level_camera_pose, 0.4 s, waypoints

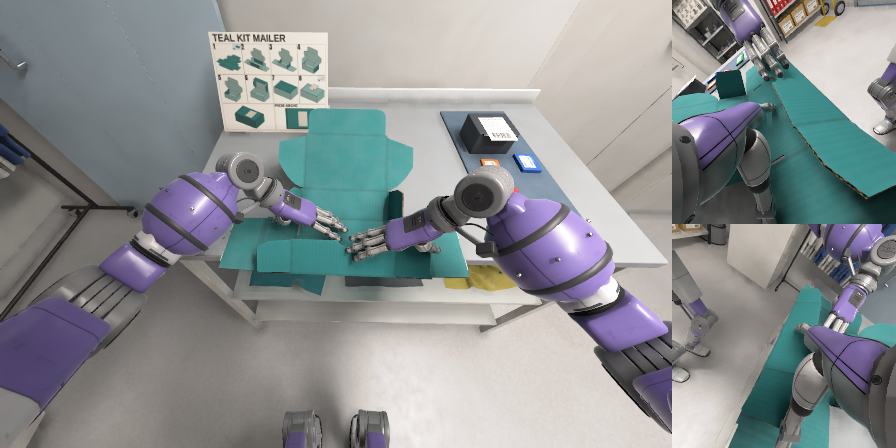R 142 474 244, 13 99 -1, -99 13 8, 96, tips -5 -27 112, 26 143 96, 8 160 93, -18 153 87. L -86 511 327, -6 100 1, -100 -6 3, 96, tips -21 24 107, 28 -140 101, 2 -154 100, -15 -141 101. Base. Head 0 54. Camera 1326, 0 81 58, 100 0 0
R535618311513599499401513508096t500500500i500500500m500500500r500500500 L478628332494600501400494503096t500500500i500500500m500500500r500500500 B500500500 E500500

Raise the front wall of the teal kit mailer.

R536620311516599498402516510096t499499499m485486515r502491513 L478630331489599500401489502096t501500500i495499497m511506508r496504506 E501500
